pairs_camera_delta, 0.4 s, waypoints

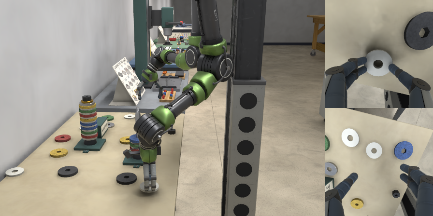R -68 -62 1884, 0 96 28, 98 -6 19, 93, tips 0 -56 145, 12 54 147, -12 54 147. L -46 257 1200, 1 96 29, -11 -29 95, 47, tips 0 30 145, 12 -34 146, -12 -34 147. Base. Camera 631, -1 -96 -29

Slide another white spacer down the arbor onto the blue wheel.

R: position x=+90 y=+55 z=+65 rotation rx=+0.9 ry=+12.1 rz=+2.9 grip=+1 thumb thumb_x=+0 thumb_y=+0 thumb_z=+0 index index_x=+0 index_y=+0 index_z=+0 middle middle_x=+0 middle_y=+0 middle_z=+0 | L: grip=-15 thumb thumb_x=+0 thumb_y=-14 thumb_z=-4 index index_x=+0 index_y=+10 index_z=-2 middle middle_x=+0 middle_y=+11 middle_z=-3 | base forward=+0 left=+0 turn_left=+0.0
